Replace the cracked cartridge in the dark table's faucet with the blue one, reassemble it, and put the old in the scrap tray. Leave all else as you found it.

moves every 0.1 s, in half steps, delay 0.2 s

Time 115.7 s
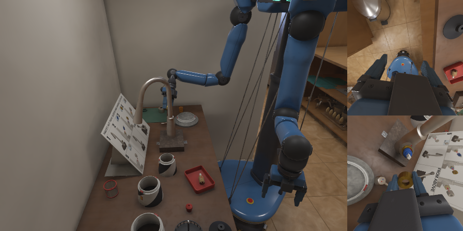C531 R482658532484575436444439443039e571622565 L585662369500600500407500536094e614621441

R513484483497466514500
R513486483497466514500
R514486481497466514500
R513486483499468512500
R511488487499476510500
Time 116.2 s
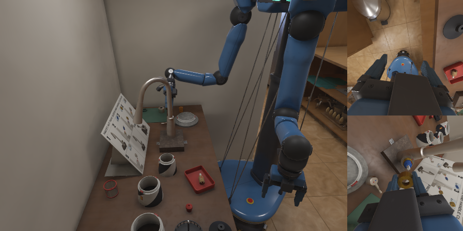C531 R485654527496571430474432432039e567621564 L585662369500600500407500536094e614621441

R509492491498484506500
R504496496498492504500
R502498500
hold
hold
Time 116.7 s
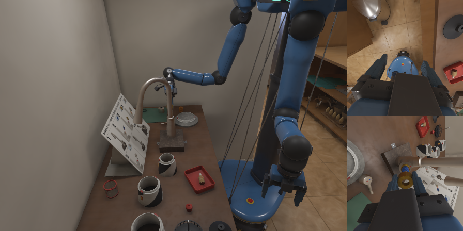C531 R487652525501571429488430430039e566621564 L585662369500600500407500536094e614621441

R500502494
R501506488
R501512486
R501516486
R501516486
R499516484
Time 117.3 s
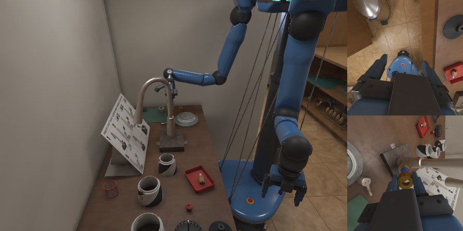C531 R487654523501571429487430430039e566621564 L585662369500600500407500536094e614621441

R499516484
R499514486
R501510488
R501506492
R500502496
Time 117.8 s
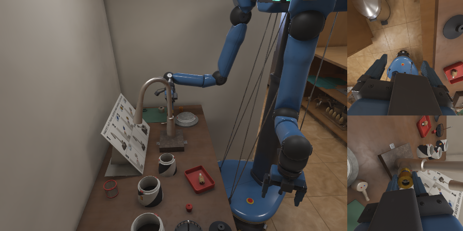C531 R487659519501571429487430430039e567621563 L585662369500600500407500536094e614621441

hold
hold
R502500498
R502502496
R500504496
R500504498
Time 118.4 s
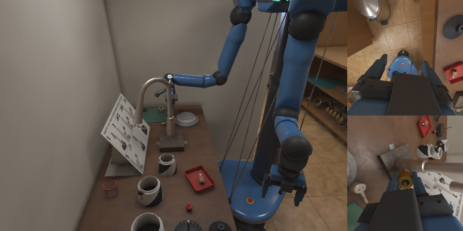C531 R488660517501571429488430430039e567621562 L585662369500600500407500536094e614621441

R502502498
R502502498
R502502498
R500500496
hold
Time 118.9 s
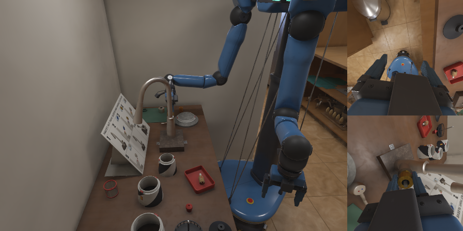C531 R488661517501571429488430430039e567621562 L585662369500600500407500536094e614621441

R502500498
R502500498
hold
hold
R502500498501506492500
R502500498501516482500
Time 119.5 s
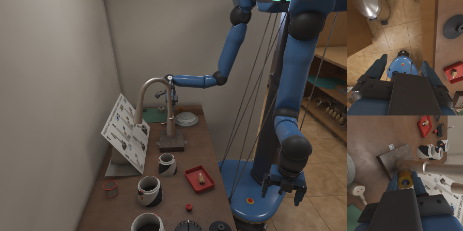C531 R488661516501571429488430430039e567621562 L585662369500600500407500536094e614621441

R500500498500526472500
R500500498501536464500
R500500498502546452500
R500500498501556444500
R500500498501558440500
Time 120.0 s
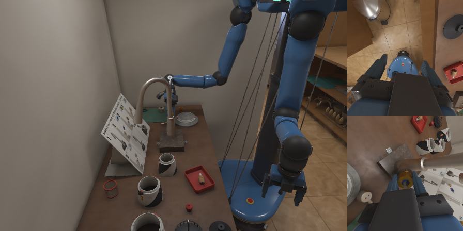C531 R488661516501571429455437436039e567621562 L585662369500600500407500536094e614621441

R500500498501558440500
R500500498501560440500
R500500498501560440500
R500500498501558440500
R500500498501558440500
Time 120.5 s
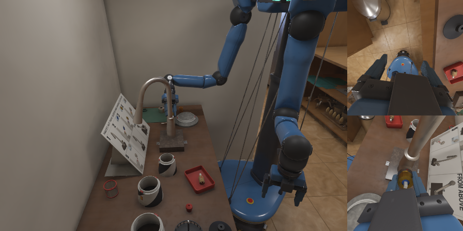C531 R487661516501571429405480478039e566621562 L585662369500600500407500536094e614621441

R500500498501560440500
R498500498501560440500
R500502498501558440500
R500502498501558442500
R500502498501560440500
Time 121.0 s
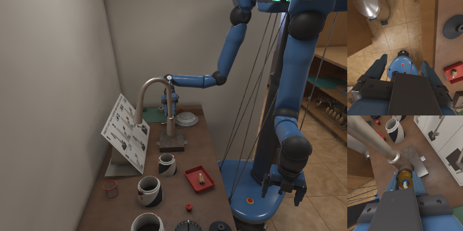C531 R487661516501571429412535533039e566621562 L585662369500600500407500536094e614621441

R500502498501560440500
R500502498501558440500
R500502498501560440500
R500502498501560440500
R502502498501558440500
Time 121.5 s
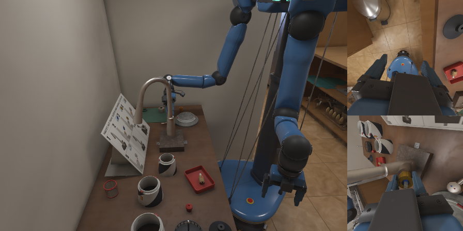C531 R487661516501571429474569568039e566620562 L585662369500600500407500536094e614621441

R502502498501558442500
R502502498501560440500
R502502498501560440500
R502502496501560440500
R502502496501560440500
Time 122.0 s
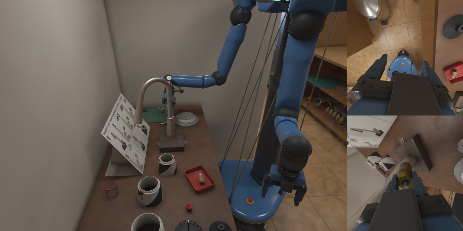C531 R487661516501571429552560561039e566621562 L585662369500600500407500536094e614621441

R502502496501558442500
R502502496501558442500
R504502496501560440500
R504500496501560440500
R504500496501558440500
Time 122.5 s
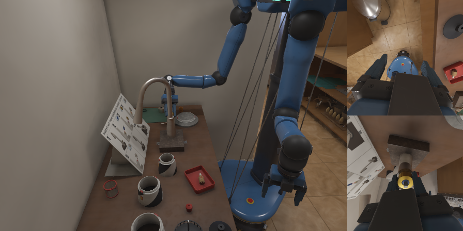C531 R487662517501571429598514516039e566621562 L585662369500600500407500536094e614621441

R504500496501558440500
R504500496501560440500
R502500496501560440500
R502500496501556442500
R502500496502548452500
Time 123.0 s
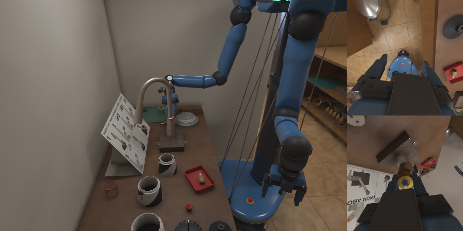C531 R488662517501571429583460461039e567621562 L585662369500600500407500536094e614621441

R502500496501538460500
R502502496500528472500
R502502498501518482500
R502502498501508490500
hold
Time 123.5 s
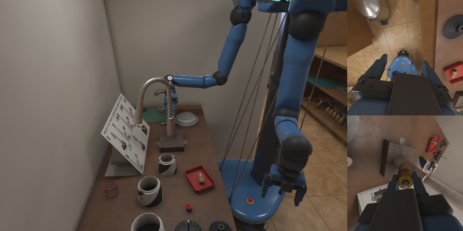C531 R488661516501571429543436436039e567621562 L585662369500600500407500536094e614621441

hold
R502502498500498500514
R502502498500498500509
hold
hold
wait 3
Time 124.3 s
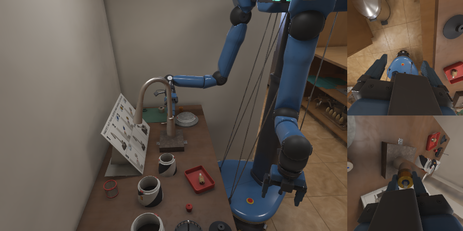C531 R488662516502571429539434435047e567621562 L585662369500600500407500536094e614621441

hold
R500500500500498504500
R500500500501486516500
R500498500500470530500
R498498500500450548500
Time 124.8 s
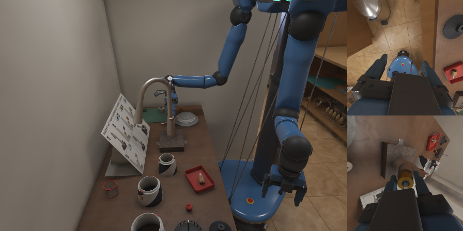C531 R488662516501571429546437437048e567621562 L585662369500600500407500536094e614621441

R498500500499436564500
R500500500498430570500
R502500500498430570500
R500498500498428570500
R498500500498428570500
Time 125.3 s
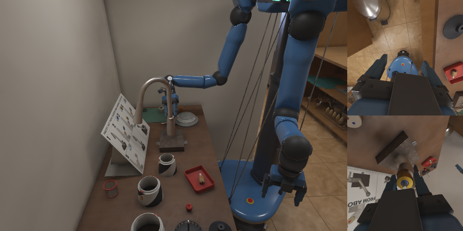C531 R488662516501571429596480482048e567621562 L585662369500600500407500536094e614621441

R498498500498430570500
R500498500498430570500
R502498500498430570500
R502498498498430570500
R500500498498430570500
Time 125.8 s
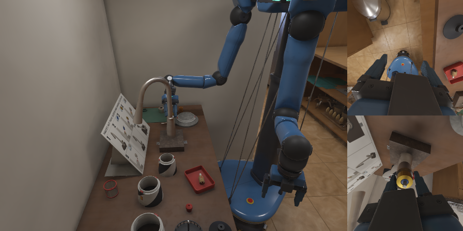C531 R488661516502571429577544546048e567621562 L585662369500600500407500536094e614621441

R500500500498430570500
R500500502498428572500
R500500502500428572500
R500500502500430570500
R500500500498430570500
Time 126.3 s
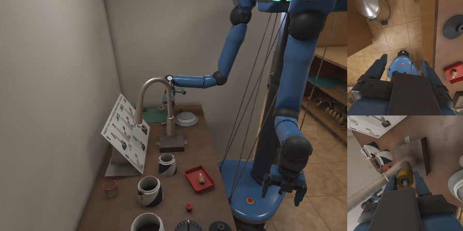C531 R488662516502571429492571570048e567621562 L585662369500600500407500536094e614621441

R498500500498430570500
R498500500498430570500
R500498500498430570500
R500498500500430570500
R498500500500428570500
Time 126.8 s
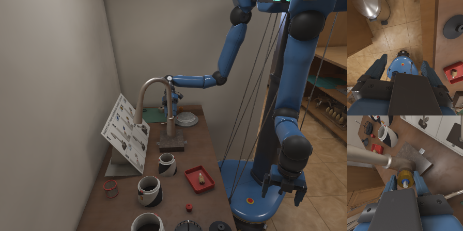C531 R488662516502570429414537535048e566621562 L585662369500600500407500536094e614621441

R498500500498428570500
R500498500498430570500
R500498502498430570500
R502500500498430572500
R502500500498430572500
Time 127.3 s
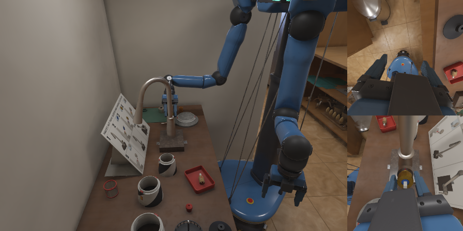C531 R487661516502571429409473470048e566621562 L585662369500600500407500536094e614621441

R500500500498430570500
R498500500498432568500
R498500498499444556500
R500500500501460540500
R500498500500480520500
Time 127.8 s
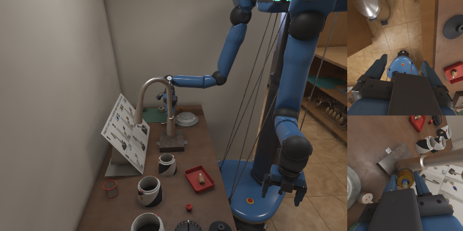C531 R487662516502571429475432431048e566621562 L585662369500600500407500536094e614621441

R502498500500494506500
hold
hold
R500500500500500500496
hold
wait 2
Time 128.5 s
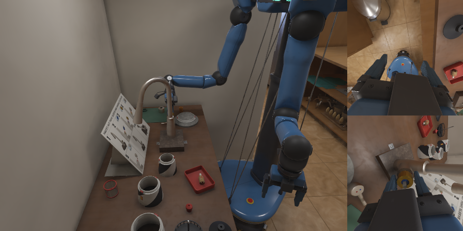C531 R487662516502571430488430429048e566621562 L585662369500600500407500536094e614621441

R500500500500500500460
R500500500500500500460
R500498500500500500490
R500498500500500500490
R500498500500500500490
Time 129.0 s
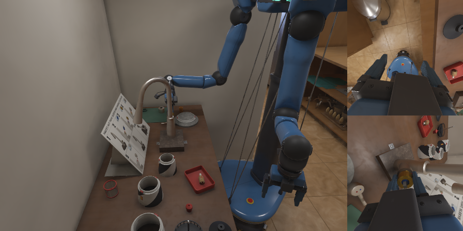C531 R487662516502571430488430429039e566621562 L585662369500600500407500536094e614621441

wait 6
R502496500
hold
hold
hold
R502496500499508492500
R502496500500520480500
R502496500500530470500
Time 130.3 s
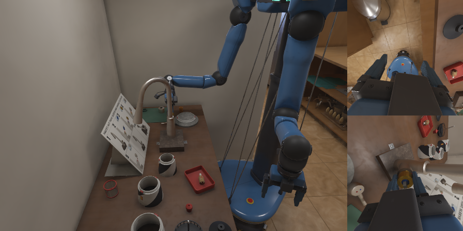C531 R487662516502571430487430429039e566621562 L585662369500600500407500536094e614621441

R502496500499540460500
R502496500500552448500
R502496500501562438500
R502496500501566434500
R502496500501568434500
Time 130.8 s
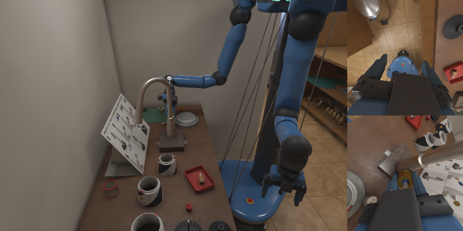C531 R487662516502571430437446444039e566621562 L585662369500600500407500536094e614621441

R502496500501568434500
R502496500502568432500
R502496502502568432500
R500498502501566434500
R502498502501566434500
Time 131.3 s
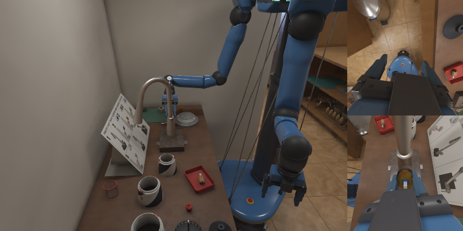C531 R487662516502571429400503501039e566621562 L585662369500600500407500536094e614621441

R502498502502568432500
R502498502502568432500
R502498502501566434500
R502498500501566434500
R502498500502568432500
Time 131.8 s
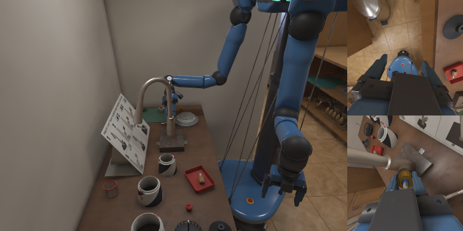C531 R487662516502570429440558556039e566621562 L585662369500600500407500536094e614621441

R502498500502568432500
R502496502502566432500
R502496502501566434500
R502496502502566432500
R502496502502566432500
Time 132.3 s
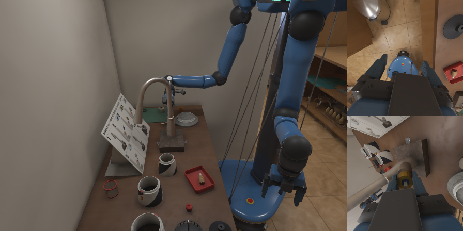C531 R487662516501570429527568568039e566621562 L585662369500600500407500536094e614621441

R502496500502566432500
R502496500502566432500
R502496500502566432500
R502496500502566432500
R502498500502566432500
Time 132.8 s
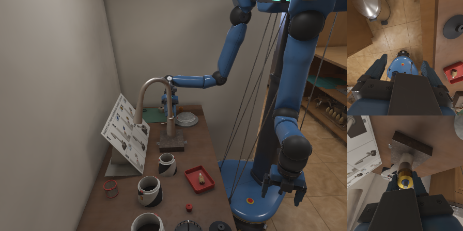C531 R487662516501571429592526528039e567621562 L585662369500600500407500536094e614621441

R502498500502566432500
R502498500502566432500
R502498500502566432500
R502498500501564434500
R502498500501554444500
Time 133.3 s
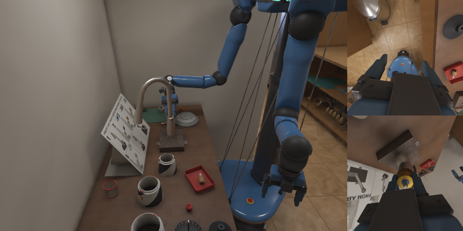C531 R487662516501571429587464466039e566621562 L585662369500600500407500536094e614621441

R502496500502544456500
R502496500501530468500
R502496502500520480500
R502496502501510490500
hold
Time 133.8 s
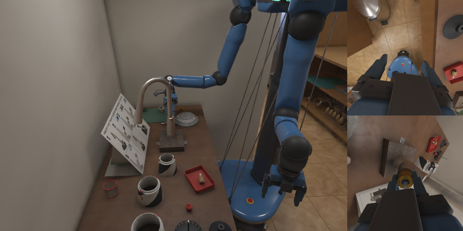C531 R487662516501571429543436436039e566621562 L585662369500600500407500536094e614621441

hold
R502496502500500500514
R502496502500500500509
hold
hold
R502498500500496502500
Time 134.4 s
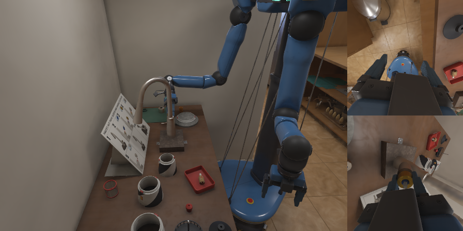C531 R487661516501571429539435435048e566621562 L585662369500600500407500536094e614621441

R500500500499484516500
R498502500499470532500
R500502500500452548500
R500500498499436562500
R500500498498430570500
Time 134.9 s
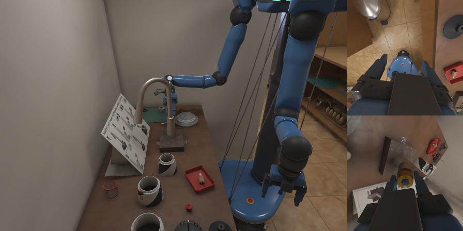C531 R487662516501571429567447448048e567621562 L585662369500600500407500536094e614621441

R500500500498428570500
R500500502498428570500
R500500502498430570500
R500500500498430570500
R500500500498430572500
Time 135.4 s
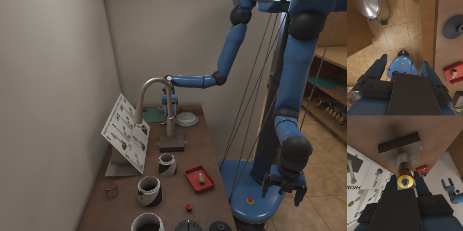C531 R487662516502571429599507509048e566621562 L585662369500600500407500536094e614621441

R502500500498430570500
R502500500500430570500
R500498500500428570500
R500498500498428570500
R500500500498430570500
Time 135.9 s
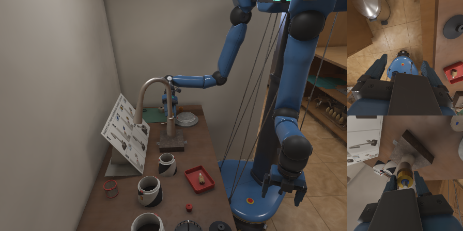C531 R488662516502571430548561563048e566621562 L585662369500600500407500536094e614621441

R502500500498430570500
R502498498498430570500
R500498500498430570500
R500498500498428570500
R500498500498428570500
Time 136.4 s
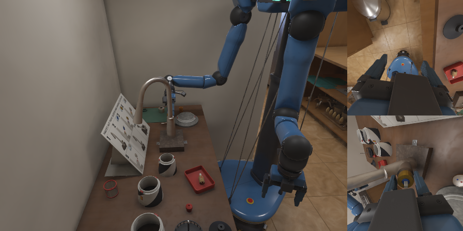C531 R488662515502571429456564563048e566621562 L585662369500600500407500536094e614621441

R500500500498430572500
R500500502498430572500
R500500502500430570500
R500498500500430570500
R500498498498430570500
